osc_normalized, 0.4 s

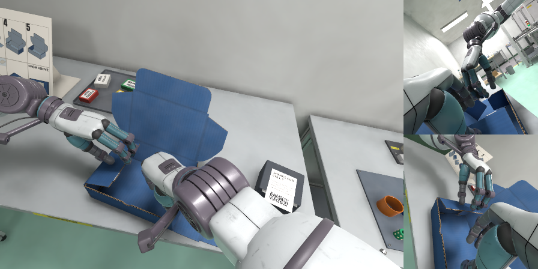R 646 -64 117, 7 6 -100, 48 87 9, 34, tips 21 30 153, 30 85 155, 6 85 154. L 663 80 131, 16 -54 -83, -23 80 -56, 46, tips 22 -24 154, 30 -90 155, 6 -91 154. Base. Camera 454 -207 599, 63 23 -74, 46 -88 13

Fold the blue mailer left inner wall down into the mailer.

[0.191, -0.067, 0.014, -0.016, -0.013, 0.424, 0.42, 0.000, 0.000, 0.000, 0.000, 0.000, 0.000, 0.000, 0.000, 0.000, 0.000, 0.000, 0.000, 0.000, 0.000, 0.000, 0.20, 0.000, -0.007, 0.002, 0.000, 0.000, 0.000, 0.000, 0.000, 0.000, 0.000, 0.000, 0.000]
